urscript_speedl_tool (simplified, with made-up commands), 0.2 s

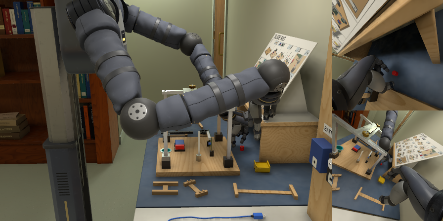R 242 329 845, 3 99 14, 15 -14 98, 56, tips 15 11 125, 24 82 126, 7 82 125, -10 40 66, -21 39 59. L 271 512 1169, -5 99 11, -79 3 -62, 19, tips 15 -23 125, 15 -70 125, 6 -44 74, -10 -40 66, -22 -39 60. Base. Camera 1362, -1 30 95, 100 2 0

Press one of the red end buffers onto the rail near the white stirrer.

right: speedl(in_tool([0.000, 0.000, 0.000, 0.00, 0.00, 0.00]), a=5)
right: rq_move(105)
right: set_thumb([0.000, 0.000, 0.000])
right: set_index([0.000, 0.000, 0.000])
right: set_middle([0.000, 0.000, 0.000])
right: set_ring([0.000, 0.000, 0.000])
right: set_little([0.000, 0.000, 0.000])
left: speedl(in_tool([0.003, -0.011, 0.013, 0.05, -0.11, 0.20]), a=5)
left: rq_move(204)
left: set_thumb([0.000, 0.000, 0.000])
left: set_index([0.000, 0.000, 0.000])
left: set_middle([0.000, 0.000, 0.000])
left: set_ring([0.000, 0.000, 0.000])
left: set_little([0.000, 0.000, 0.000])
set_base([0.000, 0.000, 0.00])
